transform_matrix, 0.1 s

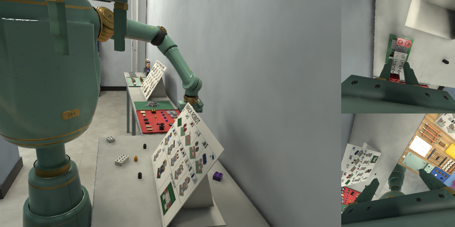R 451 -148 528, 0 0 -100, 0 -100 0, 110. L 284 541 114, 0 0 -100, -71 -70 0, 31. Base. Camera 797 -432 567, -51 79 -34, 83 55 6
right matrix: 1.000 0.000 -0.003 0.451 0.000 -1.000 0.002 -0.148 -0.003 -0.002 -1.000 0.528; gripper: 0.110
left matrix: 0.705 -0.710 0.002 0.284 -0.710 -0.705 0.001 0.541 0.001 -0.002 -1.000 0.114; gripper: 0.031
base: 0.000 0.000 0.000

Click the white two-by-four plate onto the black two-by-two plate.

right matrix: 1.000 0.000 -0.003 0.451 0.000 -1.000 0.001 -0.147 -0.003 -0.001 -1.000 0.528
left matrix: 0.705 -0.709 0.000 0.283 -0.709 -0.705 0.001 0.540 -0.001 -0.001 -1.000 0.105; gripper: 0.021
